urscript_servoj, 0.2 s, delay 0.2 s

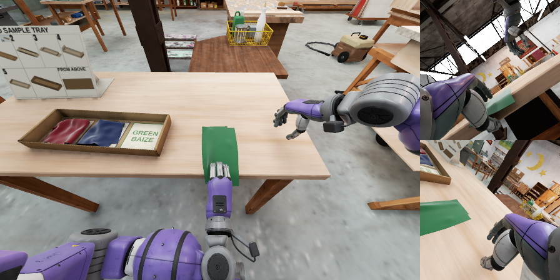R joints 96 75 -72 125 63 -53 30, 488 -222 940, 7 4 -100, 90 43 8, 40, tips 15 19 124, 21 74 126, 4 74 126, -13 75 122. L joints 44 20 -90 119 -72 -95 81, 363 -27 841, 77 2 -64, -64 -2 -77, 49, tips 15 -15 125, 21 -79 126, 4 -79 126, -12 -80 122. Torso joints 401. Base. Camera 172 3 1274, 62 3 -79, 4 -100 0
servoj([1.6764, 1.3023, -1.2602, 2.1764, 1.1056, -0.9166, 0.5303]) # right
rq_move(149) # right
set_thumb([0.015, 0.019, 0.124]) # right
set_index([0.021, 0.074, 0.126]) # right
set_middle([0.004, 0.074, 0.126]) # right
set_ring([-0.013, 0.075, 0.122]) # right
servoj([0.7679, 0.3469, -1.5768, 2.0756, -1.2616, -1.6506, 1.4222]) # left
rq_move(124) # left
set_thumb([0.015, -0.015, 0.125]) # left
set_index([0.021, -0.079, 0.126]) # left
set_middle([0.004, -0.079, 0.126]) # left
set_ring([-0.012, -0.080, 0.122]) # left
set_torso([0.401])
set_base([0.000, 0.000, 0.0000])

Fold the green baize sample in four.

rq_move(150) # right
set_thumb([0.015, 0.020, 0.124]) # right
servoj([0.7596, 0.3446, -1.5835, 2.0921, -1.2744, -1.6604, 1.4057]) # left
rq_move(163) # left
set_thumb([0.015, -0.024, 0.125]) # left
set_index([0.021, -0.071, 0.126]) # left
set_middle([0.004, -0.073, 0.126]) # left
set_ring([-0.012, -0.073, 0.122]) # left
